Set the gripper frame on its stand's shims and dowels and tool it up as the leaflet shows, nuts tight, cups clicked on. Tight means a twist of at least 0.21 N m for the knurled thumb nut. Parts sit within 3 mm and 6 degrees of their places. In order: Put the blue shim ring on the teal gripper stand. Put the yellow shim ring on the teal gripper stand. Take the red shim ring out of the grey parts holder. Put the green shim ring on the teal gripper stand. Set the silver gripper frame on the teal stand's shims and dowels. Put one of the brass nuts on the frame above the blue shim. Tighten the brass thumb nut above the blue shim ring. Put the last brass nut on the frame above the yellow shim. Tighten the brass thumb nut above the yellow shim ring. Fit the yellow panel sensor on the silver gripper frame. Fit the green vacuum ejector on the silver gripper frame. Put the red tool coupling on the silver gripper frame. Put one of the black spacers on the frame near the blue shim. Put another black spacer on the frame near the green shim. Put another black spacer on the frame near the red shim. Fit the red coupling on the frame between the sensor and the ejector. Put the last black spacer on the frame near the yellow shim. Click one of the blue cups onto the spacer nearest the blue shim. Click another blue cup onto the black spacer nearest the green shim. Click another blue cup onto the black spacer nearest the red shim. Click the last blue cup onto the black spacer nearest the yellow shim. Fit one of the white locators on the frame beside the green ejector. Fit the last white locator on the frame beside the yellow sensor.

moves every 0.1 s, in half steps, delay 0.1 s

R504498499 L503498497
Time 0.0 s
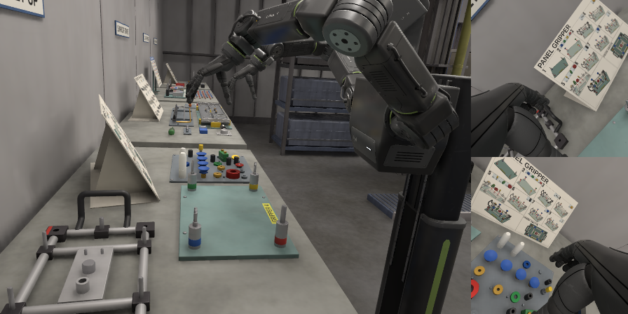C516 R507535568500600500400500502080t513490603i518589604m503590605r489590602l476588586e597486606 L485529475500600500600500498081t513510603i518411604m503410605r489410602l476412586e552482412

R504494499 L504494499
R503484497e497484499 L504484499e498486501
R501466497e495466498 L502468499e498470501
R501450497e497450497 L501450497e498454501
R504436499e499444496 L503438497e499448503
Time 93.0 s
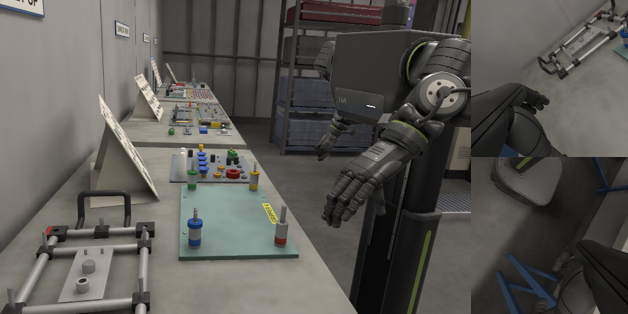C516 R600600620469571563466554423026t513513591i513566591m505537562r492534555l482532550e646532547 L549555372500600500594500534081t513510603i518411604m503410605r489410602l476412586e645507366

R490496519494540508500e499496504
R490496520493544509500e501494508
R488498521493544509500e500500506
R488496521493544509500e500500506
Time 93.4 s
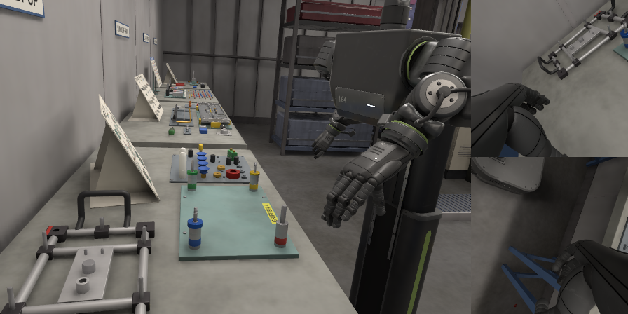C516 R599599623482572566446549432026t513513591i513566591m505537562r492534555l482532550e646531547 L549555372500600500594500534081t513510603i518411604m503410605r489410602l476412586e645506366

R488496521495544510500e498502505
R488494521495544510500e498500505
R488496521495544510500e498502505
R488496521493544509500e499500509
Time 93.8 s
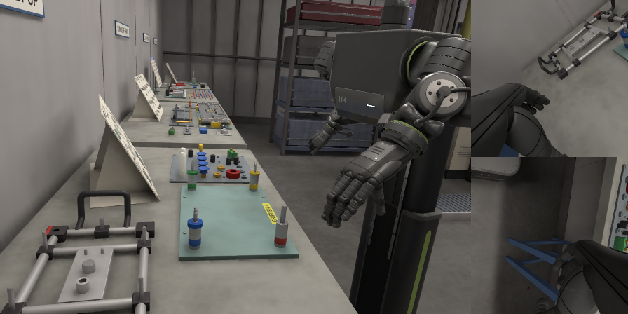C516 R598599626495574567427543447026t513513591i513566591m505537562r492534555l482532550e646531549 L549555372500600500594500534081t513510603i518411604m503410605r489410602l476412586e645506366

R488496521493544509500e497502510
R488496521493544509500e498500511
R488496521494544508500e498500511
R488496521494544508500e498498513
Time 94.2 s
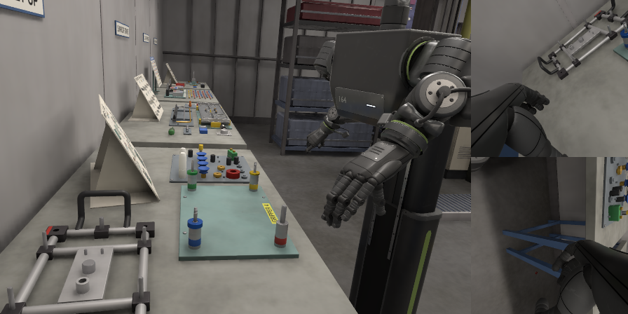C516 R597598630510578562411536470026t513513591i513566591m505537563r492534555l482532550e645532551 L549555372500600500594500534081t513510603i518411604m503410605r489410602l476412586e645506366

R488494521495544510500e497500514
R488496521493544511500e495500517
R489496523493544511500e495502517
R491496522493544509500e493502517
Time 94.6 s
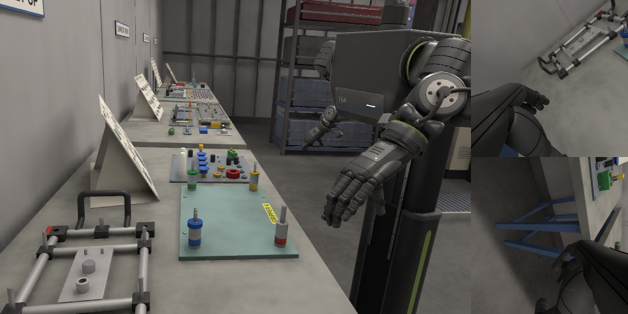C516 R595597633520580556405530491026t513513591i513566591m505537562r492534555l482532550e645532553 L549555372500600500594500534081t513510603i518411604m503410605r489410602l476412586e645507366

R491496522494544508500e492504518
R489496523494544508500e492506518
R489496523494544508500e490506520
R489494523493544509500e490506520
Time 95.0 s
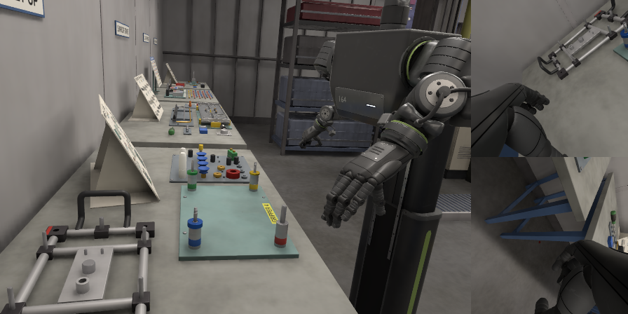C516 R594597637529584546404525515026t513513591i513566591m505537562r492534555l482532550e643532557 L549555372500600500594500534081t513510603i518411604m503410605r489410602l476412586e645506366

R491494522493544509500e489504523
R491496522493544511500e489506523
R489496523495544510500
R489496523495544510500e474538509
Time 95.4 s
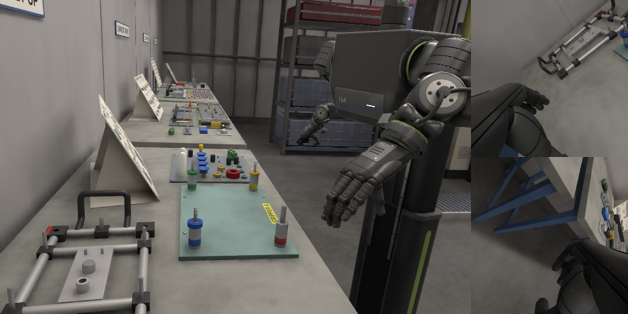C516 R593596641535588532412520542026t513513591i513566591m505537562r492534555l482532550e641534561 L549555372500600500594500534081t513510603i518411604m503410605r489410602l476412586e645507366

R489496523494544508500e465554502
R491496522493544509500e457564498
R492496524493544509500e451564500
R494496524494544508500e456550507
